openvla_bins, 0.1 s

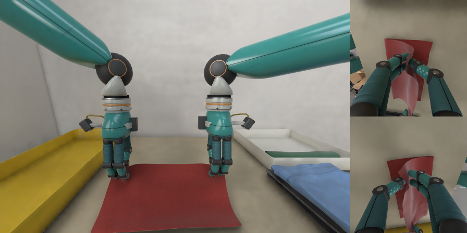R 102 130 315, 0 99 14, 1 14 -99, 0, tips 0 -9 147, 12 7 147, -12 8 148. L -129 133 303, 0 99 14, -1 -14 99, 0, tips 0 7 147, 12 -4 148, -12 -6 148. Base. Head 0 14. Camera 287, 0 -97 -25

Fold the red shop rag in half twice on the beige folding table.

128 130 131 120 130 128 1 128 128 128 128 128 128 128 128 128 128 130 130 120 128 128 0 128 128 128 128 128 128 128 128 128 128 128 128 128 128
